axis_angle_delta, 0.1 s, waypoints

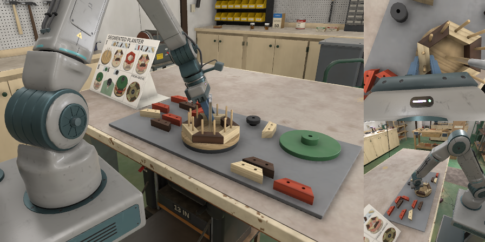R 550 52 66, 24 -30 -92, -77 -63 1, 27. Base. Camera -54 -531 426, 58 70 -41, 76 -65 -4

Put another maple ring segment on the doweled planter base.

position: 0.0 0.0 -0.5; rotation: 0.56 -0.52 -0.65 0.3; gripper: 1.8
base: 0.0 0.0 0.0
